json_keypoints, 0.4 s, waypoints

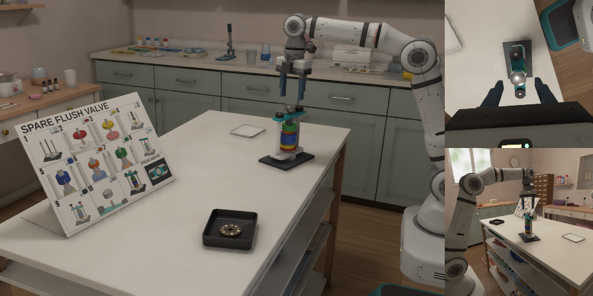R 572 -12 237, 1 0 -100, -92 40 -1, 62. Base. Camera 261 1426 597, 34 -87 -35, -93 -36 0
{"arm": {"points": [571.2, -12.5, 356.6, 609.6, -28.8, 236.9, 534.3, 3.8, 236.4]}, "base": [0.0, 0.0, 0.000]}

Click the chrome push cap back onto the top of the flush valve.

{"arm": {"points": [523.7, 0.1, 388.3, 580.0, -23.8, 268.6, 468.9, 24.2, 267.9]}}
